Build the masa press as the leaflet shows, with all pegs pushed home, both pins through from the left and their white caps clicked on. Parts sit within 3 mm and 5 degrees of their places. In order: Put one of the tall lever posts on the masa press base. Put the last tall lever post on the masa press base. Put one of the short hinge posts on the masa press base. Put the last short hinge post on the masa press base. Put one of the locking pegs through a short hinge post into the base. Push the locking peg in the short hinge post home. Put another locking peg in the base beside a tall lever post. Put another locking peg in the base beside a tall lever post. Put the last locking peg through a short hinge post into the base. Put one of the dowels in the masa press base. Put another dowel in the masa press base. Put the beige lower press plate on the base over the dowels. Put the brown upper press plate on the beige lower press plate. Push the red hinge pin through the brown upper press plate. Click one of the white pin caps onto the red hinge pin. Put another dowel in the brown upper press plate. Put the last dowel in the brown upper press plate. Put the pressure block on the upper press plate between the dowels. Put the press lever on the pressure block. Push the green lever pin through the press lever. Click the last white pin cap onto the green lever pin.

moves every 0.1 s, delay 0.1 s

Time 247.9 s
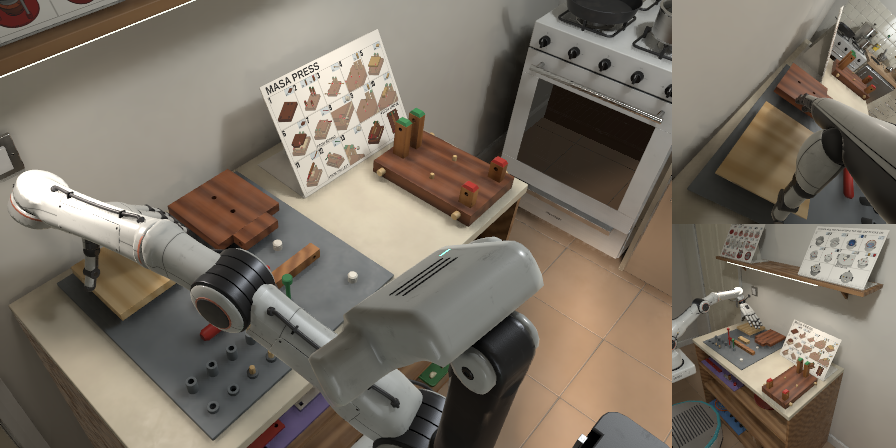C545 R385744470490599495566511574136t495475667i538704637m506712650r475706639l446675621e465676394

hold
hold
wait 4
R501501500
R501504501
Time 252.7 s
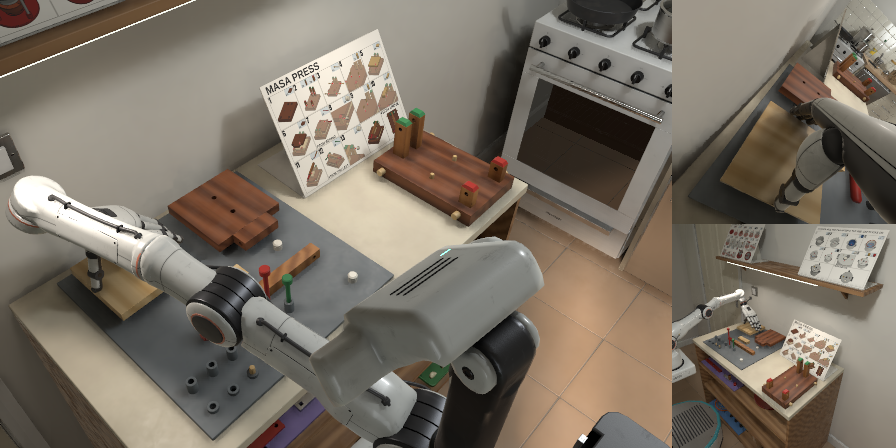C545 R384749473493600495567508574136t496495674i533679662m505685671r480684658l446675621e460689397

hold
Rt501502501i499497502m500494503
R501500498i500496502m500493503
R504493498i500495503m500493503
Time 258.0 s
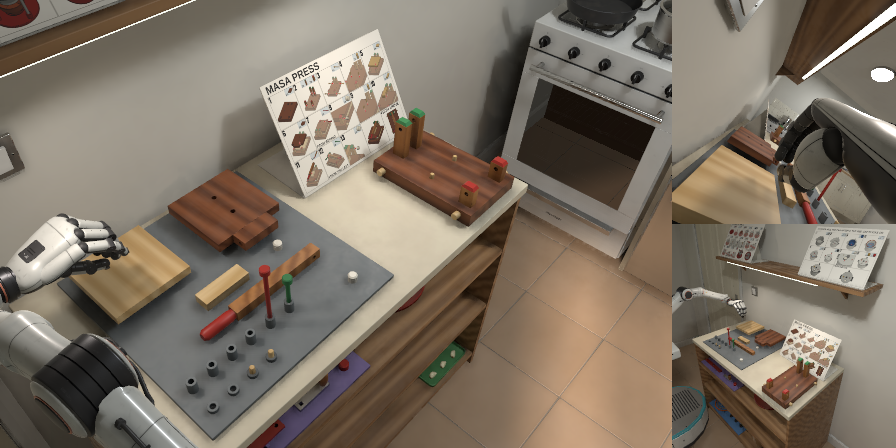C545 R381724454547571552547430553000t507540674i528554661m507561664r484570664l457592655e419667343

Ri500498496m500490491r501490493l504490497 B499547500
Ri500498497m500491491r501490493l504490497 B499539500
Rt500502500i500498497m500491491r501491492l504490497 B499530500
Ri499498496m500491491r501491492l504491496 B499519500
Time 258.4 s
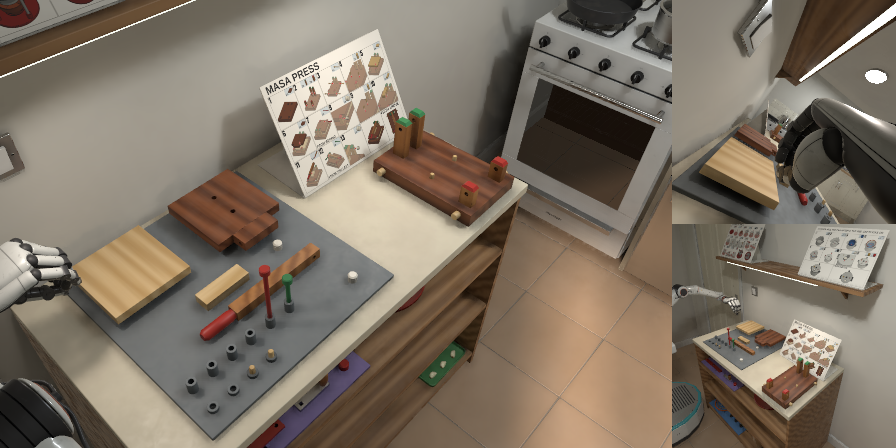C545 R368724441548571552547430553000t507537675i528550656m507552656r485556655l463579652e406667331

Rm501491491r501491492l504491496 B500509500
Ri500498497m501492491r502492491l504491495
Ri500498496m500492490r501492491l504491495
Rr501493491l504491495
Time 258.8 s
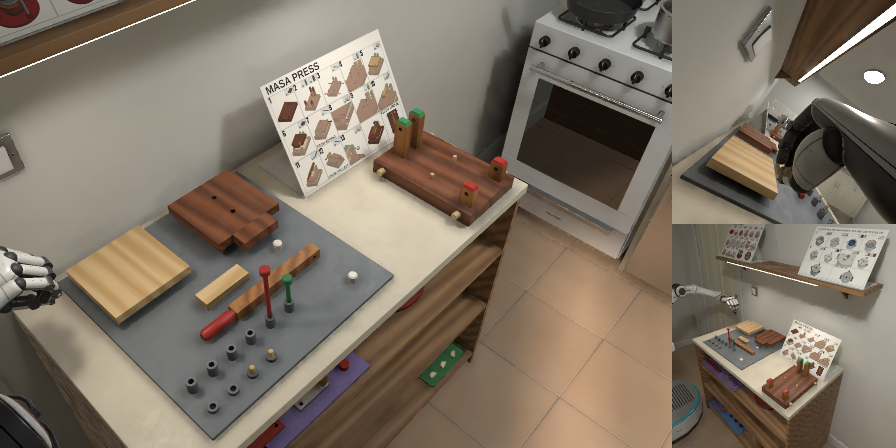C545 R365724438547571552547430553000t507535675i527548652m508548653r487545643l467567646e405667329

Ri500499496m500493491r501493491l504492494
Ri500499496m500493491r501495492l505492494
Ri500499496r501498494l505493494
Ri500498496m500493491r500499496l505493493
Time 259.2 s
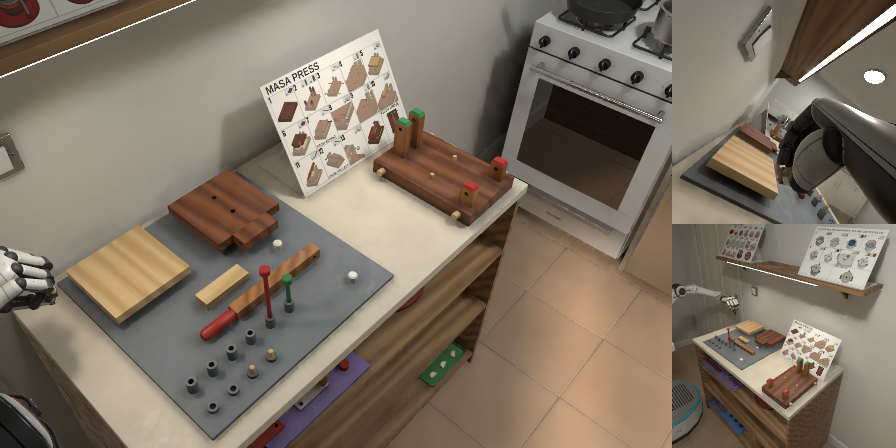C545 R365724438547571552547430553000t507534675i527545646m507547650r488536632l470556639e405667329

Ri500499496r500500496l506493493
Ri500499496r500500496l505493493
Rt499498500i500501498m500503499r499505501l502503499
Rt496484499i500499496m500493491r500499495l505495493
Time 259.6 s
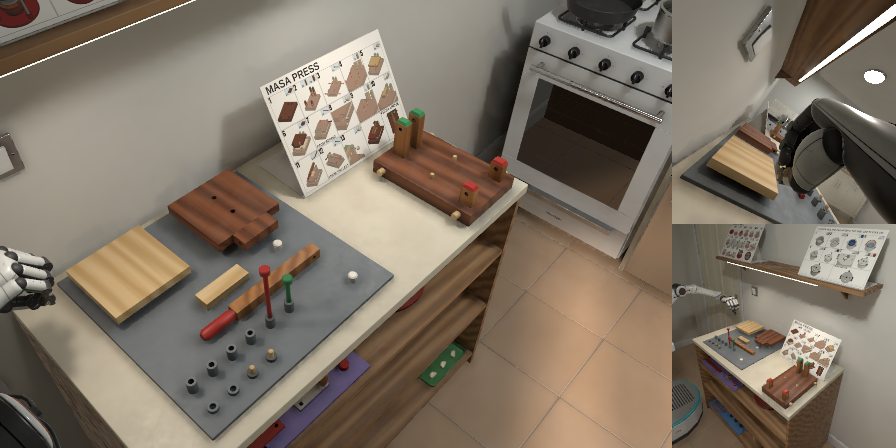C545 R365724438547571552547430553000t507534675i527544641m507546647r489536626l472548632e405667329

Rt496485499i500498496m500493491r500498494l505494492
Rt497489499i499498495m500493490r500497492l505494492
Rt499494499i499499496r500500495l505496493
Ri500500496m500500495r500501497l505497494
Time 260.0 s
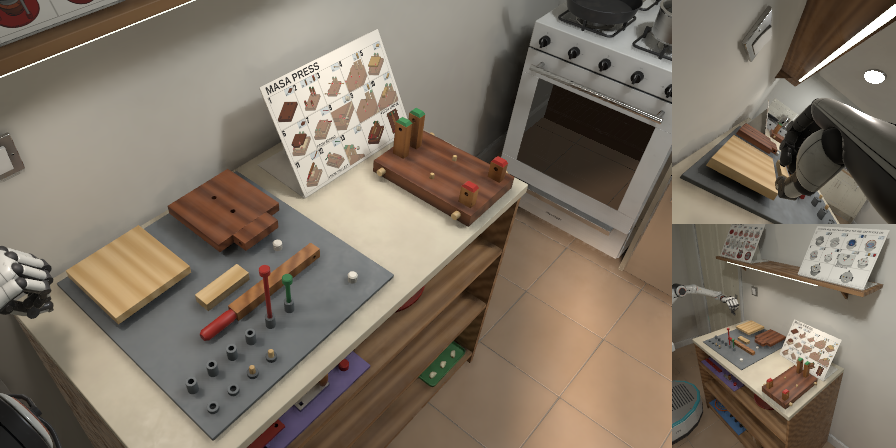C545 R365724438547571552547430553000t503519675i527542636m507539636r489535618l473543625e405667329

Ri500500497m500500496r500501497l505498494
Rt499500500i500500496m500500496r499501497l504499495
Rt500501500i500500496m501500496r499501497l504499496
Ri500500496m501500496r499502497l504500496
Ri500500496m500500496r499502497l504500496
